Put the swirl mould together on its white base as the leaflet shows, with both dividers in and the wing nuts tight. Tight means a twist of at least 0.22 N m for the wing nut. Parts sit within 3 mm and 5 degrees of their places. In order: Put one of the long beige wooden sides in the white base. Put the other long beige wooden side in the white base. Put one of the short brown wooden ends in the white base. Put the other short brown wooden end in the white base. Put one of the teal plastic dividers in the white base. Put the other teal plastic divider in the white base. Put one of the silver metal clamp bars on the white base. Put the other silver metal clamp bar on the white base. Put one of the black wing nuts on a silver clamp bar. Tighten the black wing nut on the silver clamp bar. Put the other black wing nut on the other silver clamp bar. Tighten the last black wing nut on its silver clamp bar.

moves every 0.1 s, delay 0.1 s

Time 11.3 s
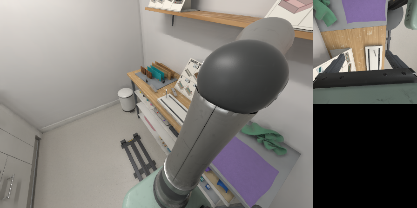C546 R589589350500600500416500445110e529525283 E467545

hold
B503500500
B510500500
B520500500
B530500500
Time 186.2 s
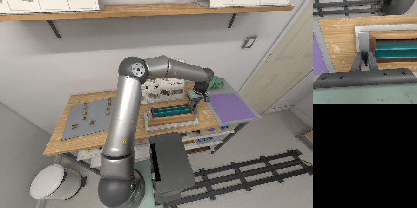C549 R560641366500600501403500478017e480556332 E400548

R500500498500544500500
R499500498500545500500e492514511
R499500498499544501500
R499500499499544501500
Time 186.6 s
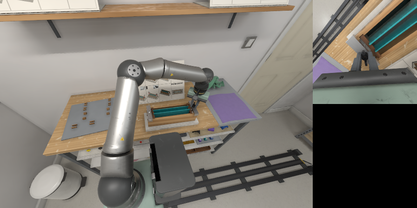C549 R560641366501600501415500552017e477561336 E400548

R499500499500544501500
R499500499500544500500e494514510
R499499499500544500500
R499499499500544501500
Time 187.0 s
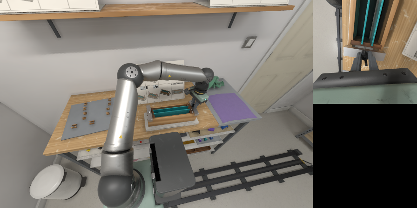C549 R560641366501600500467500594017e474567340 E400548

R499499499500544501500e497514509
R499500500500544500500
R499500500500544500500
R499500500500544500500e497513507
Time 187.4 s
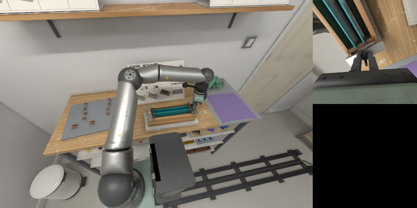C549 R560641366500600500534500594017e473573344 E400548

R499500500500544500500
R499500500500544500500
R500499501500544500500e499513506
R500499501500544500500
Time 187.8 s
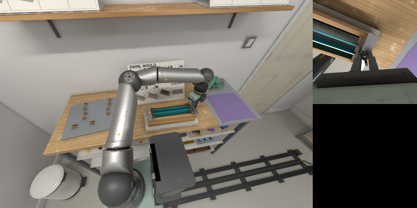C549 R560641366500600500581500559017e471578346 E400548

R500499501500544500500e499512505
R500499501500544500500
R500499501500544500500e499511504
R500499501500544500500
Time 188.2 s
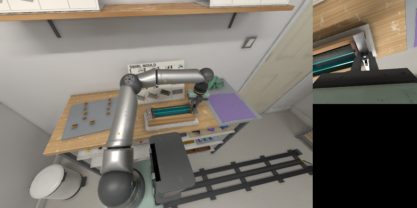C549 R560641366500600499599500486017e471583349 E400548

R500499500500544500500e500510504
R501500500500544500500
R501500500500543499500e500509503
R501500500500536499500
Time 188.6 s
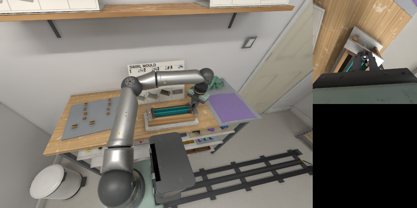C549 R560641366499600500568500427017e471588350 E400548

R501499500500528500500
R501499500500515500500e502506502
R501499500500505500500
hold
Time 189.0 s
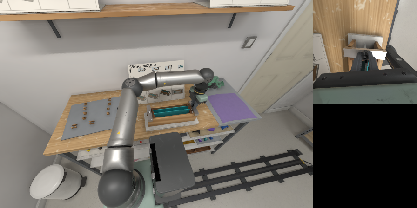C549 R560641366499600500533500406017e471591351 E400548

hold
hold
R501499500500499499534
hold
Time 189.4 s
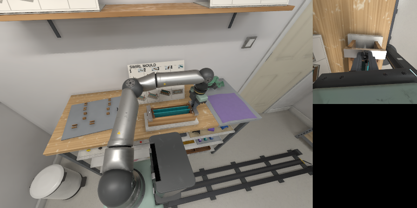C549 R560641366499600500531500405017e471591351 E400548

R500500500500500500500
hold
R500500500500498500500
R500500500500487500500
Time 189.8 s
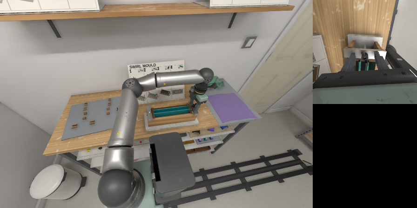C549 R560641366500600500532500405050e471591351 E400548

R500500500500474500500
R500500500500461500500e499491497
R499500500500453500500
R499499500500450500500e500489496
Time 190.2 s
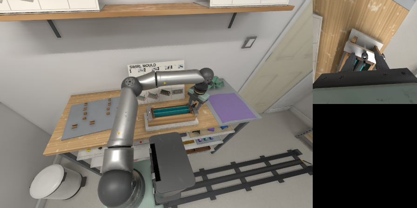C549 R560641367500600500571500430050e471588350 E400548

R500499499500449500500
R500500500500449500500e501489496
R500500500500449500500
R500500500500450500500e501488495
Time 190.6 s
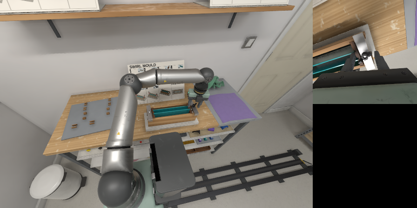C549 R560641367500600500600500501050e471583348 E400548

R500500499500450500500
R500500500500449500500e502487494
R500499500500449500500
R500500500500449500500e502487493
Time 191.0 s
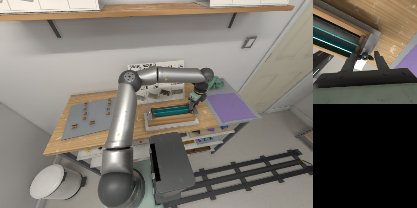C549 R560641366500600500577500564050e472577346 E400548

R500500500500449500500
R500500501500449500500e503487493
R500500500500450500500
R500500500500450500500
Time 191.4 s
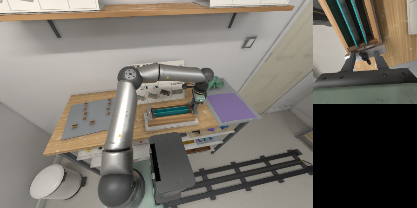C549 R559641366500600500498500600050e473571343 E400548

R500500500500449500500e505486491
R500500500500449500500
R500500500500449500500
R500500499500449500500e506488490
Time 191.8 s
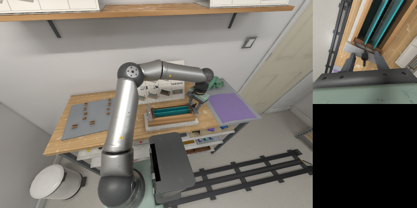C549 R559641366500600500428500569050e476564338 E400548

R500500500500450500500
R500500501500449500500
R501499499500449500500e508487488
R500500500500450500500
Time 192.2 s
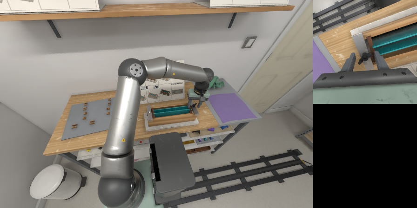C549 R560641366500600500400500497050e479558333 E400548

R499500500500449500500
R500499500501449500500e508489488
R500499500501450500500
R500500501500449500500
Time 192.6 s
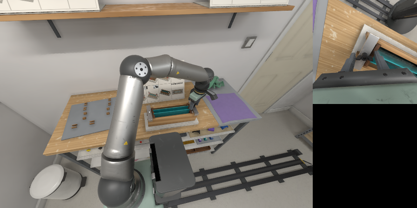C549 R560641366499600500425500434050e483553328 E400548

R501500500500449500500
R500500500500450500500e508492490
R500500500500451500500
R500500500500458500500e513491484
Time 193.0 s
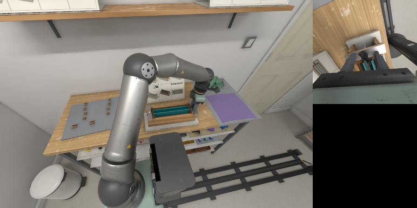C549 R560641366499600500503500400050e488549323 E400548

R500500499501468500500e517490480
R500499500501482500500
hold
hold
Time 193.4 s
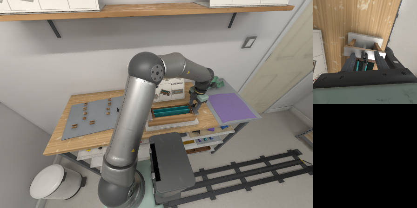C549 R560641367499600500541500409050e493546317 E400548

R500500499
R500500499500500500460
R500500500500500500460
R500500500500500500470
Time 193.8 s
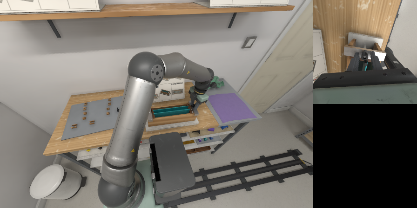C549 R560641366500600500542500409018e493546317 E400548

hold
R500500500500502500500e502499498
R500500500500512500500e504498496
R500500500500523500500
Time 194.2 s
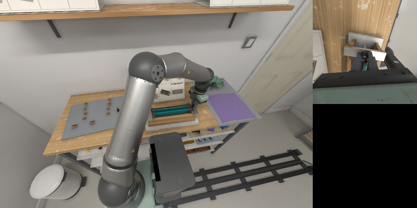C549 R560641366500600500538500408017e494546316 E400548

R500501500500532500500
R500501500500539500500
R500501500500542500500
R500501500500543500500
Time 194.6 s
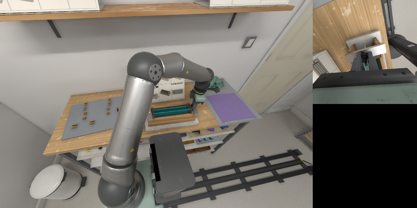C549 R560641366500600501487500401017e492546318 E400548

R500501500500543500500
R500501500500543500500
R500501500500543500500
R500501500500543500500
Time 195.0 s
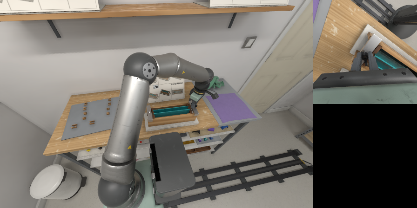C549 R560641366500600501428500431017e489548321 E400548

R500501500500543501500
R500501500500542501500
R500501500499542500500
R500501500499543500500
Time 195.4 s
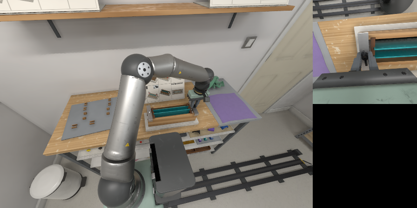C549 R560641366500600501401500489017e485551325 E400548

R500501500500543500500e490511512
R500501500500543500500
R500501500500543500500
R500501499500543500500
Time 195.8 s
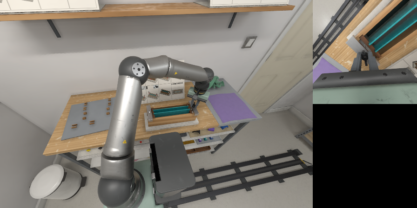C549 R560641366500600500411500546017e481555330 E400548

R500501499500543500500
R500501499500543500500e493512512
R500500500500542500500
R500500500500542500500
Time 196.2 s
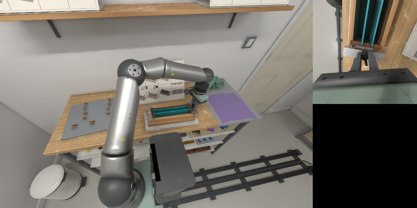C549 R560641366500600500466500594017e478560335 E400548

R500500500500543500500
R500500500500543501500e495514510
R500500500500543501500
R500500500500543500500
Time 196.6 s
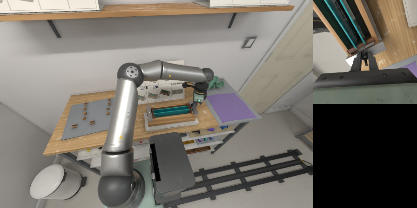C549 R560641366500600500532500595017e475565339 E400548

R500500500500543500500
R499500500500543500500e494514509
R499500500499543500500
R499500500499543500500
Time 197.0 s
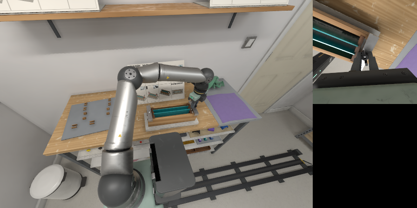C549 R560641366500600500584500555017e473570342 E400548

R500500500500542500500
R500499500500542500500e497513507
R500499500500543500500
R499499500500543500500
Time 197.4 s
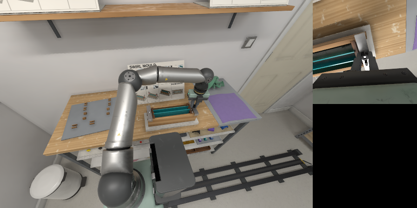C549 R560641367500600500600500500017e472576345 E400548

R499499500500543500500e498512505
R499499500500543500500
R500499500500543500500e499514506
R500499500500541500500e498517507
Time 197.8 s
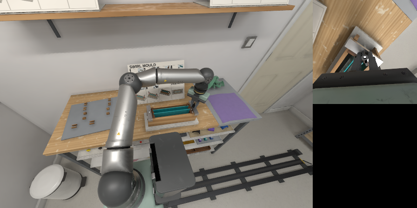C549 R560641367500600500573500432017e471581348 E400548

R500499500500535500500
R500499500500527500500e500509503
R500499500500515500500
R500499500500505500500
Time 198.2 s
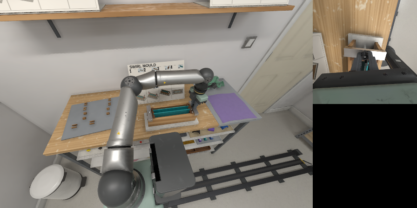C549 R560641366500600500533500406017e471587350 E400548

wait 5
R500498500
hold
hold
R500498500500500500533
hold
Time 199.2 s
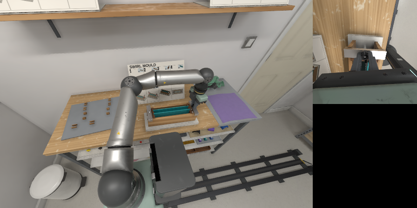C549 R560641366500600500531500405017e471587350 E400548

hold
hold
R500501499500493500500
R500501500500480500500
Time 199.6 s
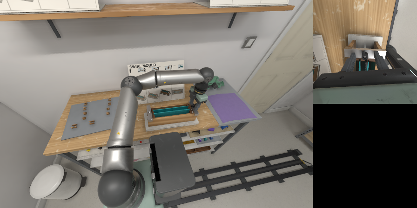C549 R560641366500600500533500406050e471587350 E400548

R500500500500468500500e501493498
R500499500500458500500
R500500500500451500500e501489496
R500500500500450500500
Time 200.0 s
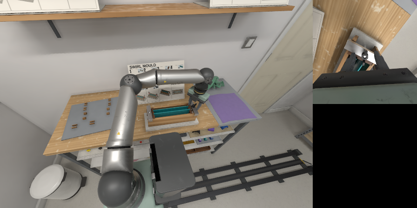C549 R560641367500600500577500436050e471584349 E400548

R500500500500450500500
R500500500500449500500e501488494
R500500500500450500500
R500500501500450500500
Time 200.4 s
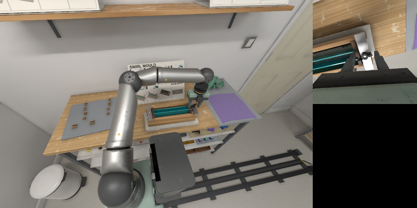C549 R560641367500600500600500510050e472578346 E400548

R500499500500450500500e502487493
R500500500500450500500
R500500500500450500500e503486492
R500499499500450500500
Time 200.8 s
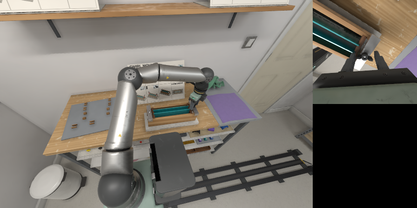C549 R560641367500600500564500577050e473572343 E400548

R500500500500450500500e504486491
R500500500500450500500
R499500500500450500500e505487491
R499499500500450500500
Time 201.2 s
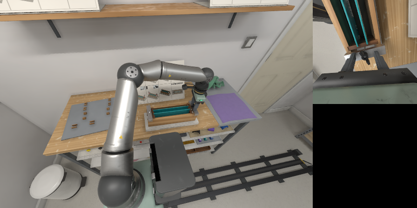C549 R559641366500600500492500600050e475565339 E400548

R500499500500450500500
R501499499500450500500e507487489
R500500500500450500500
R500501500500450500500
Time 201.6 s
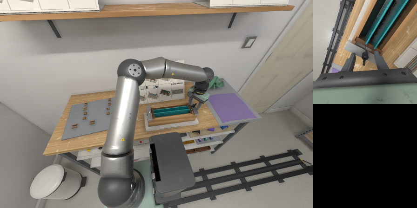C549 R560641366500600500424500565050e478559334 E400548

R501500500500449500500e508489489
R500499500500450500500
R500500500500450500500
R501500499500450500500
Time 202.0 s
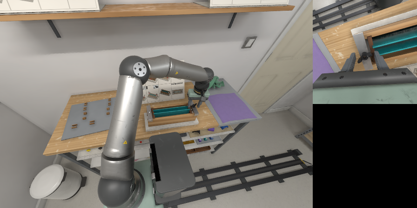C549 R560641366500600500400500502050e482554329 E400548

R500500500500450500500e508492489
R499500501500450500500
R500500500500450500500
R500500500501450500500
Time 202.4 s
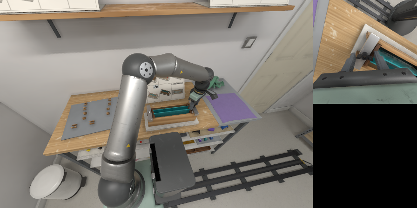C549 R560641366500600500434500425050e487550324 E400548

R500500500501450500500
R500500500500450500500
R500499500500454500500e507496493
R500500500500463500500
